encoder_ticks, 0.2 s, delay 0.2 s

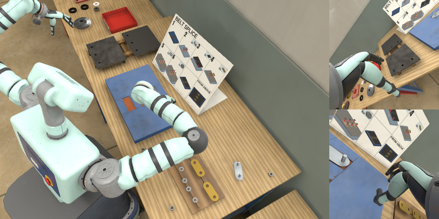R joints 105 54 -76 120 111 -128 161, 503 -107 932, 0 0 -100, 88 -47 0, 29, tips 13 11 91, 13 68 92, 5 37 62. L joints 94 127 -61 104 143 -83 19, 420 483 1101, 0 0 -100, -99 17 0, 81, tips 13 10 103, 18 -89 104, 3 -90 105. Torso joints 154. Base. Camera 32 -542 1887, 41 38 -83, 68 -73 0
3243,2658,1183,3419,3315,596,3878,29,13,11,91,13,68,92,5,37,62,3115,3495,1348,3229,3670,1103,2268,81,13,10,103,18,-89,104,3,-90,105,154,0,0,2048

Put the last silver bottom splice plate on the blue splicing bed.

3160,2828,1227,3473,3264,634,3780,29,13,10,91,13,68,92,5,37,62,3114,3495,1347,3229,3669,1105,2267,81,13,10,103,18,-89,104,3,-90,105,155,0,0,2048
